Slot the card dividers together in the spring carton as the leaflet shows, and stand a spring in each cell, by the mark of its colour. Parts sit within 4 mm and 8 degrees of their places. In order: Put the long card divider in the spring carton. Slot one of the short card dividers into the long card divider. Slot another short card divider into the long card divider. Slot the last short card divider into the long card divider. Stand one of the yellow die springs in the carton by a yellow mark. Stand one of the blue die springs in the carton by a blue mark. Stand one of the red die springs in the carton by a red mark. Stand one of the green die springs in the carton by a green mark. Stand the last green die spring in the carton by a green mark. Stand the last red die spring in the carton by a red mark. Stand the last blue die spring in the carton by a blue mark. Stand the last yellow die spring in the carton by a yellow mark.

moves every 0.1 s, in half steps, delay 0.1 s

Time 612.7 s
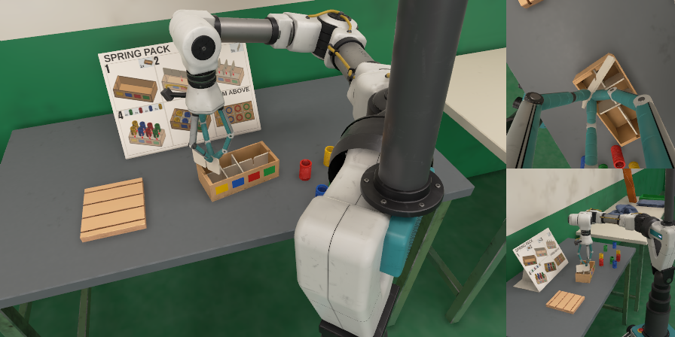C542 R474647430499600500565501576000t500494699i504504699m496504699e550593472

R595498545501546498500
R593498544501544498500
R587500539500542498500
R569506531500532500500
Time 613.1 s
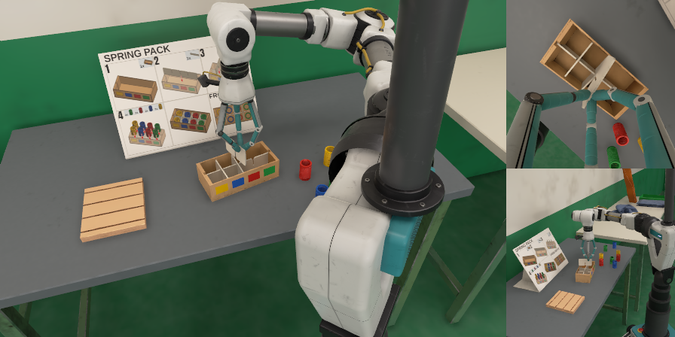C542 R491647438500600500583500555000t500494699i504504699m496504699e571592471

R548510522500522500500t500520492i477483487
R525508511502512500500
hold
hold
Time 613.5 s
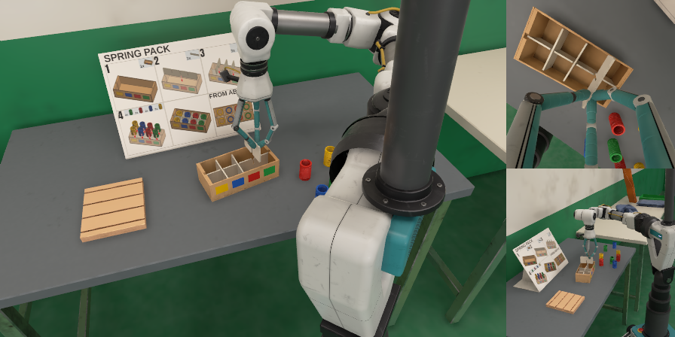C542 R497648442499600500589500546000t500494699i504504699m496504699e580592470

R499498496500500498500
hold
hold
R501500496
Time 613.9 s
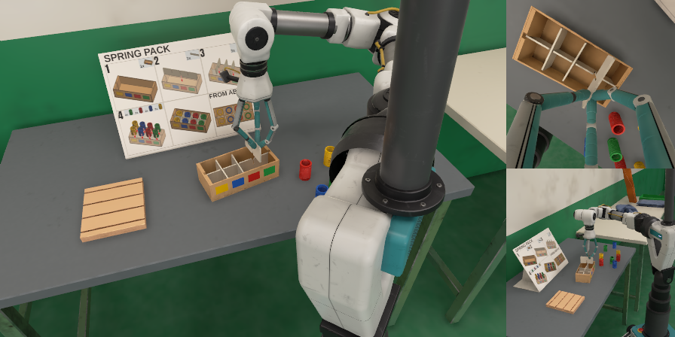C542 R497648441500600500589500546000t500494699i504504699m496504699e579592470

R501504494502500500500
R501512494
R499518496
R501524496
